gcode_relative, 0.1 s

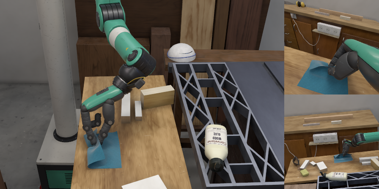R 134 -690 37, -5 -41 -91, -99 -7 8, 0, tips 21 47 152, 25 65 154, 9 56 79. Camera 256 -1467 718, 1 83 -56, 100 0 2

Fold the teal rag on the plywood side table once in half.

G91 G1 X11.2 Y0.0 Z-1.1 A-0.3 B3.9 C0.0 S0.0
